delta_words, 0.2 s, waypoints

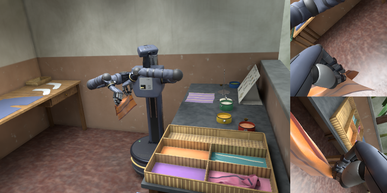R -261 637 1626, -14 91 -40, 94 -1 -35, 0, tips 15 35 123, 21 42 123, 5 44 125, -12 47 121, -28 49 109. L -194 635 1833, -2 100 1, 93 2 -36, 0, tips 15 -33 125, 21 -47 125, 3 -47 126, -13 -47 122, -27 -49 109. Base. Camera 1630, -3 34 94, 100 8 0

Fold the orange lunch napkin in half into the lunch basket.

R down 1 near 2 tipaway 0 open 1t501509497i499497499m500498499r500501500l500501500 L down 1 near 1 tipaway 0t502481494i500508497m501505497r500499500l500499500 B534500498
